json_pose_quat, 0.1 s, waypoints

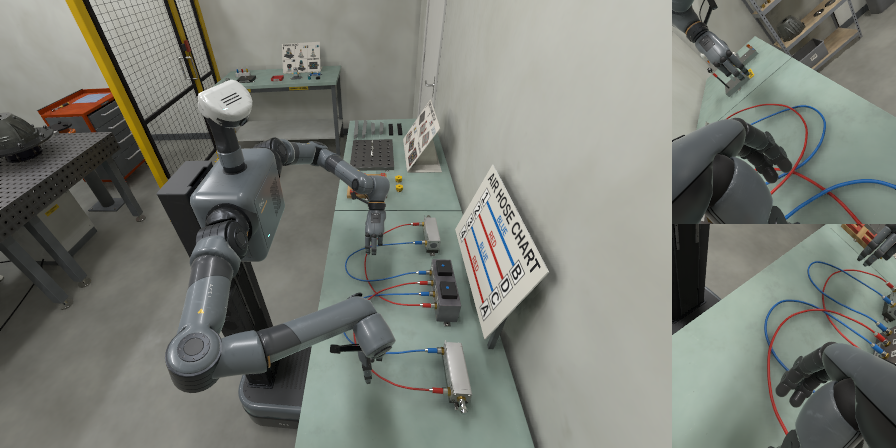R 430 -349 155, 1 -31 -95, -4 95 -31, 52, tips 16 12 124, 27 81 125, 6 81 125, -13 41 67. L 429 119 157, 0 0 -100, 3 100 0, 52, tips 17 -13 123, 27 -81 124, 6 -81 124, -13 -40 66. Base. Camera 456 -774 1012, -13 76 -64, 99 11 -8
{"right": {"position": [0.430, -0.349, 0.155], "rotation": [0.001, -0.018, 0.988, -0.157], "gripper": 0.052, "thumb": [0.016, 0.012, 0.124], "index": [0.027, 0.081, 0.125], "middle": [0.006, 0.081, 0.125], "ring": [-0.013, 0.041, 0.067]}, "left": {"position": [0.429, 0.119, 0.157], "rotation": [0.000, 0.013, 1.000, -0.001], "gripper": 0.052, "thumb": [0.017, -0.013, 0.123], "index": [0.027, -0.081, 0.124], "middle": [0.006, -0.081, 0.124], "ring": [-0.013, -0.040, 0.066]}, "base": [0.000, 0.000, 0.000]}

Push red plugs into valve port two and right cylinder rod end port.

{"done": true}
